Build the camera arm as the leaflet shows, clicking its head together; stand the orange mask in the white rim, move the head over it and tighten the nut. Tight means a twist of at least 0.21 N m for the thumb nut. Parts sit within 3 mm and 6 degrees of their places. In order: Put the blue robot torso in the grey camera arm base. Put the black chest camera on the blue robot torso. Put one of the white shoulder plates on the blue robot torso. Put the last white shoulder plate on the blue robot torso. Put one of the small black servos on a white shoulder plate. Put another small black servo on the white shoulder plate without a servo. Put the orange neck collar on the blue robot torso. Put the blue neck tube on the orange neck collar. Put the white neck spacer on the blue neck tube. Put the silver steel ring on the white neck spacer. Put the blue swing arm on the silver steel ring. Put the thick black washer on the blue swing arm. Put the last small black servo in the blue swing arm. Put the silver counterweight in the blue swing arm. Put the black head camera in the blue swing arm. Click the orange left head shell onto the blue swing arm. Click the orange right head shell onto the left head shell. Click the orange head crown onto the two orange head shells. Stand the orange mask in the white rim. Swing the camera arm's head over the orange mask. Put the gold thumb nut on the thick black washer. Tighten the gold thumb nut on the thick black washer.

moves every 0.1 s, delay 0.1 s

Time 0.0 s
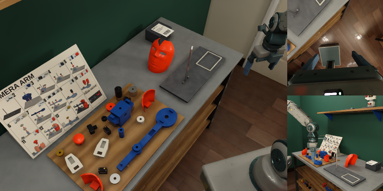C551 R620686433500600500597500526110e609580360

hold
R498495498
R496486494501500500500
R492474488503500501500
R489462483504500502500
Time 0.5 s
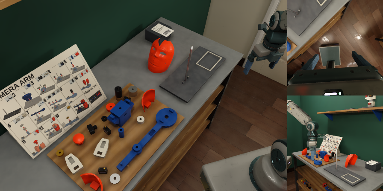C551 R619683431500600501597499526110e609579358

R487454480505499502500
R485451479505499501500
R485452479505500501500
R486454481504500502500
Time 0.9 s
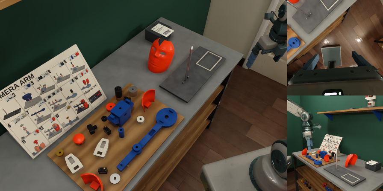C551 R614665423498600508596499527110e611575339

R489462484503500502500
R491472488502500501500
R494484493
R498494498501500500500
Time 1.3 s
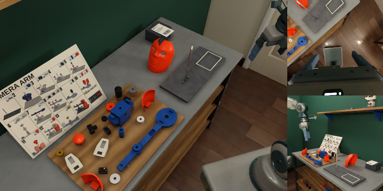C551 R609650417497599513596500526110e613574324

hold
hold
hold
hold
R500505500e500506500
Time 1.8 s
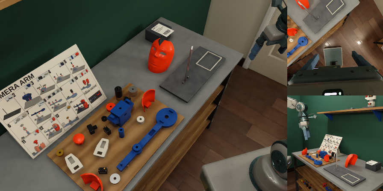C551 R609650417496599514597500526110e613575323

R500513500e500514500
R500520500e500520500
R500519500e500520500
R500513500e500514500
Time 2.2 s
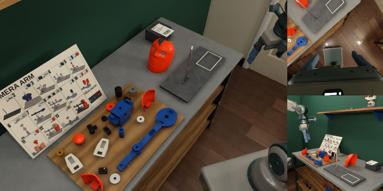C551 R609656417496599514597500526110e613579323

hold
R500500500
hold
hold
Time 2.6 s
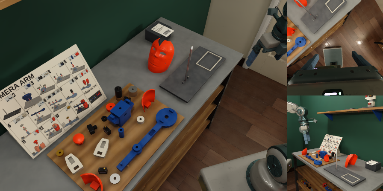C551 R609658417496599514597500526110e613583323

hold
B501500494
B503500483
B505500467
R501500501 B507500453
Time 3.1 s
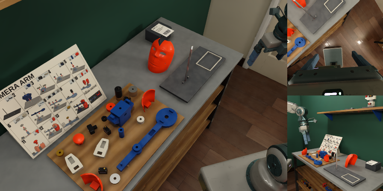C551 R611658417497599514597500524110e613583323

B508500441
R501500500 B510499432
B511499425
R501500500 B512499421
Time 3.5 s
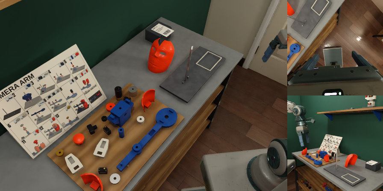C551 R629658420499599514600500507110e614583326

B512499419
B512499418
B512499421
B511499428
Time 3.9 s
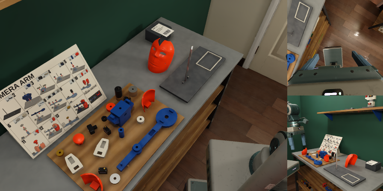C551 R652658419502599514599500484110e616583331

B509499437
B508499447
B506499459
B504500473
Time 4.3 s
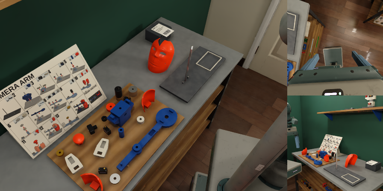C551 R669658414505599513595500468110e619583334

R499500500 B502500487
R498500500 B501500500
B502500510
B504500520
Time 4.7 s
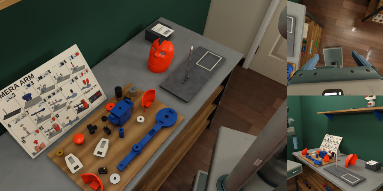C551 R671658414505599513593500465110e619583335

B507500530
B509500538
R500500501500499500500 B511500546
B512500553
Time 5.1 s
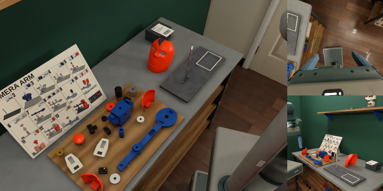C551 R665658421504599514596500473110e619583338

R499500500 B513501561
B515501567
B517501573
R500500501 B518501577
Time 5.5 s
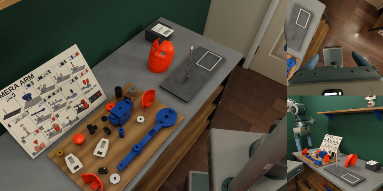C551 R649658433502599514600500490110e619583343

B519501582
B520501586
B520502589
B521502592
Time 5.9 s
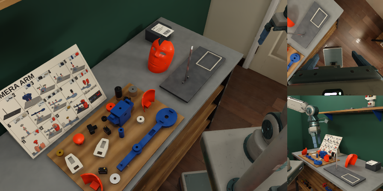C551 R626658446498599514599500513110e617583351

B521502592
B521502590
B520502590
B520502588
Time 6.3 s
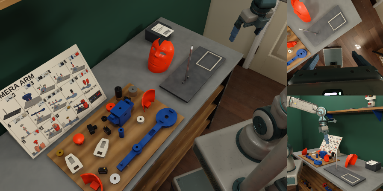C551 R598658453495599513593500537110e613583359

B520502584
B519502580
B518502575
B516501570
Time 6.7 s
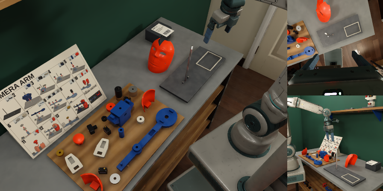C551 R571658453492599512581500558110e607583366

B515501562
B513501556
B511501550
B509501542
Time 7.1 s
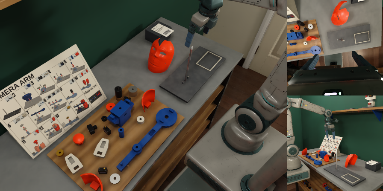C551 R551658449490599510570500571110e602583370

R501500500 B508501533
B506501524
B504501515
R501499500 B502501507
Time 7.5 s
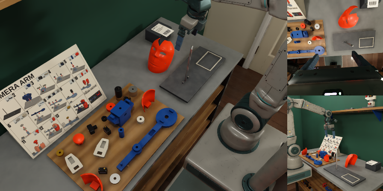C551 R541658446489599509564500577110e599583371

hold
R501500501
hold
hold
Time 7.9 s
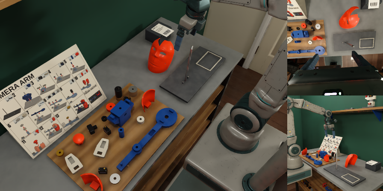C551 R541658446489599509563500578110e598583371

hold
R493505496500504499500 B500500500
R485511491501510499500
R475519485501516498500
R468525480502521498460
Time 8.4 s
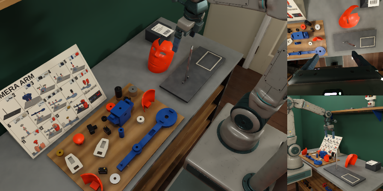C551 R538660445491599510568499574110e597583372

R463529477502524497460
R461530475503525497466
R461530475503526498500
R461530476504526499500
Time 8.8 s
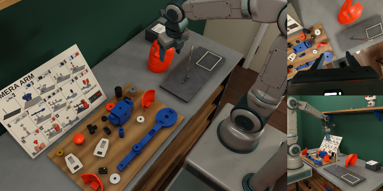C551 R524671436499599515587494549066e590583376

R460529476504526499500
R460530475505526499500
R460530475506526500500
R461530475507525500500
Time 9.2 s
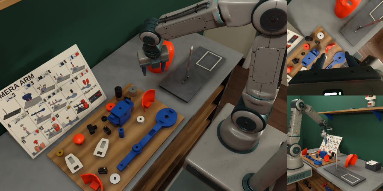C551 R508683426507598520599490514064e575585384

R461529476507525501500
R461530476507525501500
R461530476508525501500
R461529476508525501500
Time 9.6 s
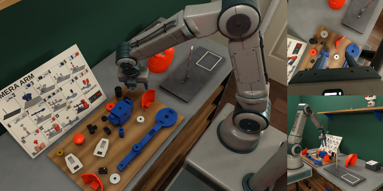C551 R492695417515595526597490478064e555591387

R463528477509524502500
R466526479509521502500
R473520484507516502500
R481514489504511502500
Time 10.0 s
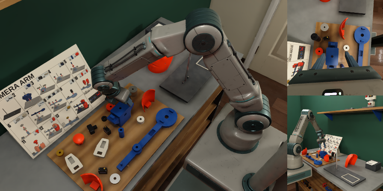C551 R476706407523592531584496447064e535603384

R491506495502506501500
hold
hold
hold
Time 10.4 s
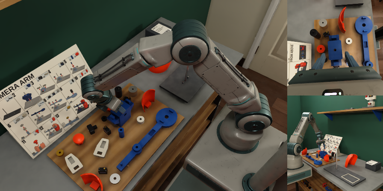C551 R471710404526591532578500438064e529608382

hold
hold
R500509500
R500518499501500501500
R499525499
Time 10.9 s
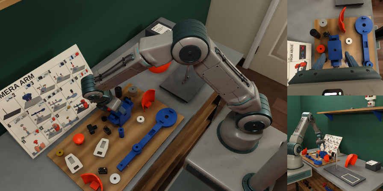C551 R471711404525591532578500438064e529608382

R500525499
R500522500
R500515501
R500507500
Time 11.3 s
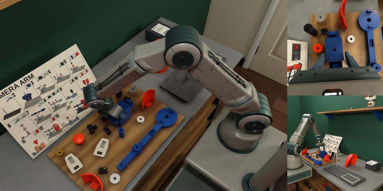C551 R471721404525591533579501438064e525612381

hold
R500500500
R500500500500500500460
R500500500500500500460
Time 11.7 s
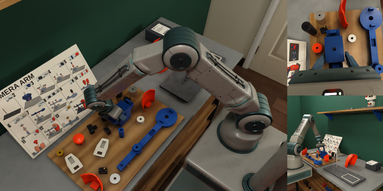C551 R471723404525591533579501438064e524613381

R500500500500500500460
R500500500500500500490
R500499500500500500490
R500493500500500500490
R500486500
R500477500
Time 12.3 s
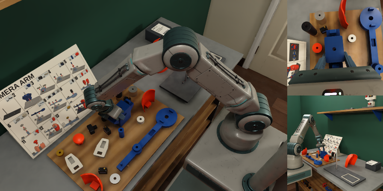C551 R471722404525591533579501438054e524613381

R501473500
R500475500
R500482501
R500490501
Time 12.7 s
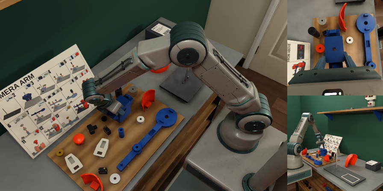C551 R471712404524591532579501438054e528608381

hold
hold
hold
R500490500
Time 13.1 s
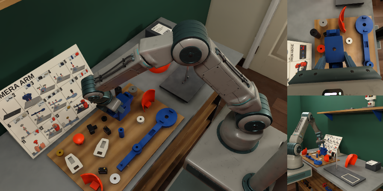C551 R471710404525591533578501438054e529607381

R502478501e510491504
R509465507
R519460515
R530462523
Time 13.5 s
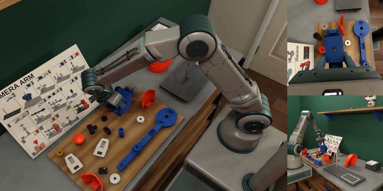C551 R473701406524591533579501438054e533604382

R537468528
R541472531
R541472532500501499500
R542472532
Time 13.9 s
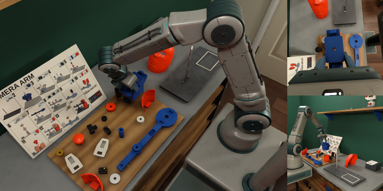C551 R488688417524591532579501438054e548594384

R542472532
R541473531500501500500
R541472531
R541473532
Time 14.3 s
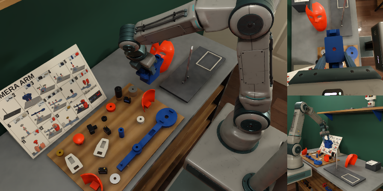C551 R505677430525592532578501437054e564587384

R541472532
R541473532
R541472532
R542473532500501499500
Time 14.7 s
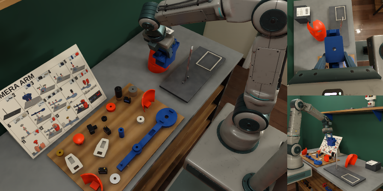C551 R522666442525592532578501437054e578584382

R541472531
R541473531501501500500
R541473531501501500500
R540474531
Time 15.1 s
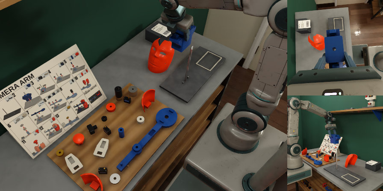C551 R539655455525591531577501436054e587583380

R536479528
R525493520
R513507510
R503510503
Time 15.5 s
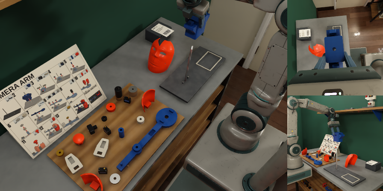C551 R552649465526592531577501436054e591582378

hold
R500500500500501500500
hold
hold
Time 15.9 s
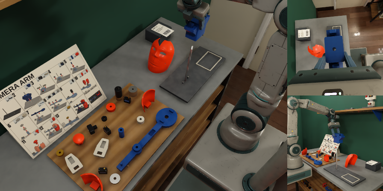C551 R553652465526591531576500435054e591582379

R499504497
R499508494
R498513493
R498516493
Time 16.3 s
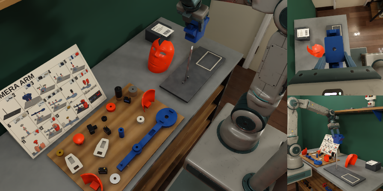C551 R552654464526591531576500435054e591582379

R498518494
R498517495
R499513497
R500509499
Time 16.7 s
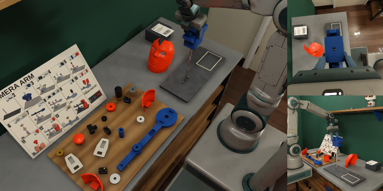C551 R551661462526591531576500435054e590582379

R500506500
R500506500
R500506500
R500506500
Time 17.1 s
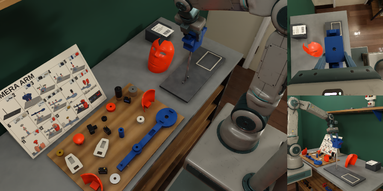C551 R551664461526591531576500435054e589582380

hold
R500501500
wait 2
R500503500
R500508499
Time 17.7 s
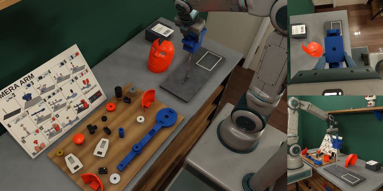C551 R551665462526591531576500435054e589583380

R500514500
R500520500
R501527500
R501532499
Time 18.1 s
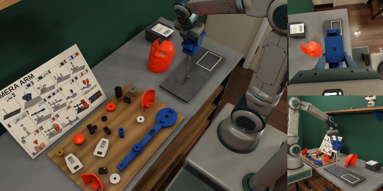C551 R551671462526591531576500435054e587583381

R501534500
R501535500
R501536500
R501536500
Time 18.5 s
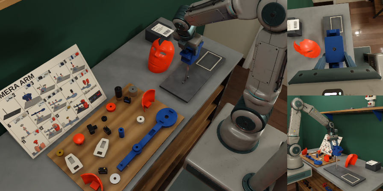C551 R551685462526591531576501435054e582584385

R501536500
R501535500
R501536499
R501535499
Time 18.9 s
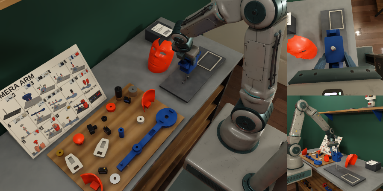C551 R551700462526591531576500435054e574586392

R501535499
R501533500
R501529500
R501523499500501500500
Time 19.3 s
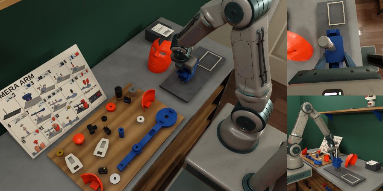C551 R551714462526591532576501436054e564590398

R501516499
R502510499
R502505500
hold
